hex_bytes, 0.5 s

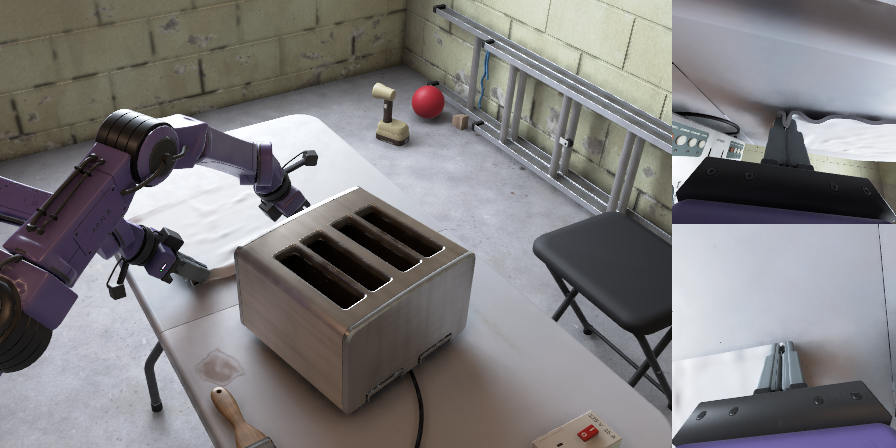R -65 872 1210, 38 86 33, 64 1 -77, 6. L -251 871 1053, 61 71 35, -50 0 87, 5. Camera 892, 0 59 81, 100 0 0

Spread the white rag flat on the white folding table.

8287C87CC8088217E3FFF7D88407CB7F98207E4FFF
